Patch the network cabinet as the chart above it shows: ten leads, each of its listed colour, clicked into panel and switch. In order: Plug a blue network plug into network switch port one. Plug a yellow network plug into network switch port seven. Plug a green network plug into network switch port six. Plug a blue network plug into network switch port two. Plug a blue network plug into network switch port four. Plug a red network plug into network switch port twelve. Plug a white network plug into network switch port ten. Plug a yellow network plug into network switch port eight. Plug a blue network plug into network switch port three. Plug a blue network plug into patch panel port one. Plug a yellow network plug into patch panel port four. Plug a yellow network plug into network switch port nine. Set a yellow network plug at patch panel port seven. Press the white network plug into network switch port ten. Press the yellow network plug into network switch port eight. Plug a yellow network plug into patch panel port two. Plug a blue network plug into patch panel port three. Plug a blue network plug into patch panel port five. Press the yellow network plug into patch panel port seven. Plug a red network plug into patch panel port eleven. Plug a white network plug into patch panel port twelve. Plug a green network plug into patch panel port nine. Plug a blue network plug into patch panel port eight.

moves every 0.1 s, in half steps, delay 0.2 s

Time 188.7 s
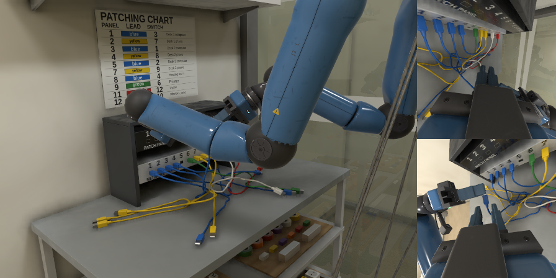C514 R499552479420560501545558569024e619545465 L484558485541553575556421526007e527541401

hold
hold
hold
hold
hold
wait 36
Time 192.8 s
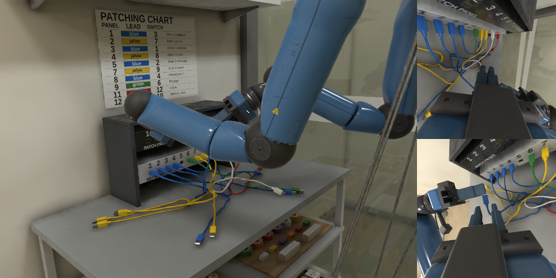C514 R499552479420560501545558569024e619545465 L484558485540553574556421526007e527541401

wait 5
R484512498502500502500
R466522498506500503500
R464524498
R468524500502498502500
R472520501
R480516500502500500500
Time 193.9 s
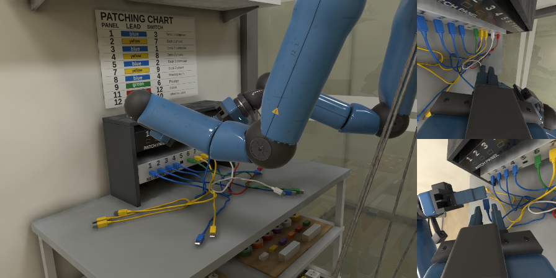C514 R491558479419559502543556571024e615545466 L484558485540553574555421526007e527541401

R490508499
R498502498
hold
hold
hold
hold
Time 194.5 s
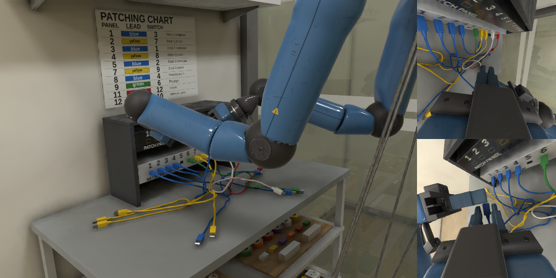C514 R489560479419559503543555571024e613545466 L484558485540553574556421526007e527541401

hold
hold
hold
hold
hold
hold
R500500500500500500476
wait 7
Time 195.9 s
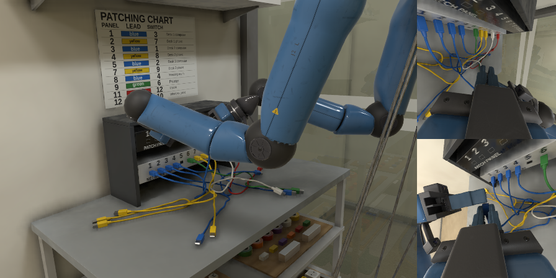C514 R488560479419559503543555571014e613545466 L484558485540553574556421526007e527541401

L500498500500500500517
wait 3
L502500500
hold
L494492487
L482478466
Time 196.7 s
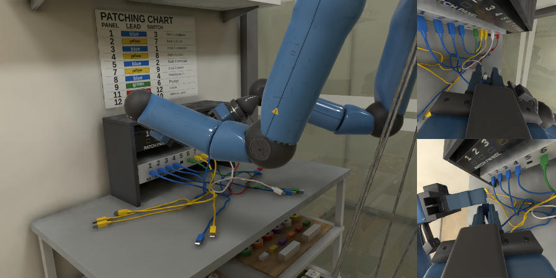C514 R488560479419559503543555571014e613545466 L484558485540553574555421526024e527541401

L472464449
L467456440
R488494501503500494500 L472460433501502508500
R466486506508502485500 L481474424501504524500
R447482508515502472500 L491490423501506538500
